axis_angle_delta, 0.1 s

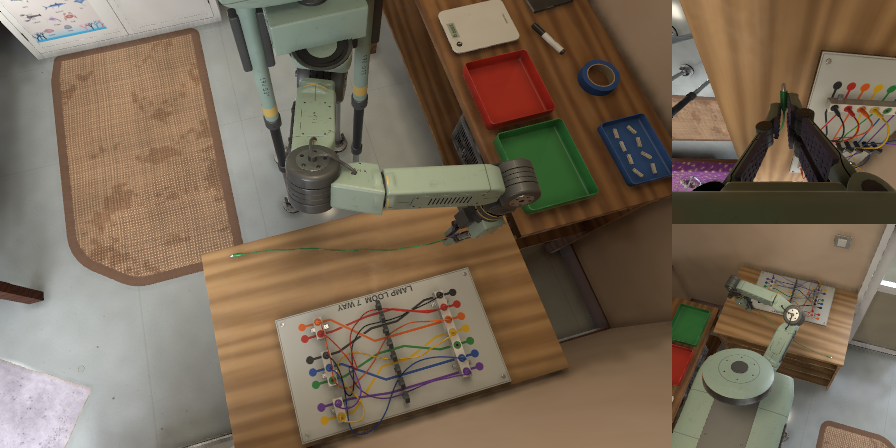R 652 195 124, 4 -23 -97, 100 8 2, 7. Base. Camera 851 -136 1038, -31 8 -95, 26 96 0

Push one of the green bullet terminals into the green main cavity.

position: 5.0 -0.5 1.6; rotation: -0.92 -0.24 0.30 8.4; gripper: 0.0
